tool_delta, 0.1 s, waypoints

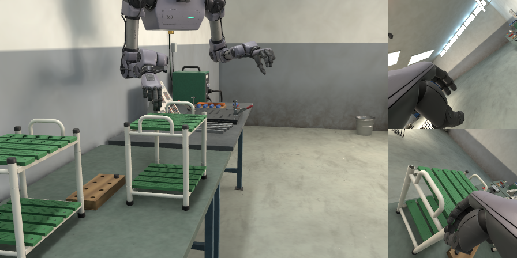R -155 262 1630, 1 100 -2, 30 -2 -95, 16, tips 15 32 123, 22 64 125, 5 63 124, -12 43 56, -28 41 50. L 342 126 1922, 24 77 -59, -19 63 75, 43, tips 15 -18 124, 23 -76 126, 5 -75 126, -11 -40 66, -27 -38 60. Base. Camera 556, 0 21 98, 100 0 0

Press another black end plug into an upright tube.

R490503482499500500507t500496500i500504500m500505500r500499501l500500500 L500500500501500500499t500500500i500500500m500500500r500499499l500500499 B499500500
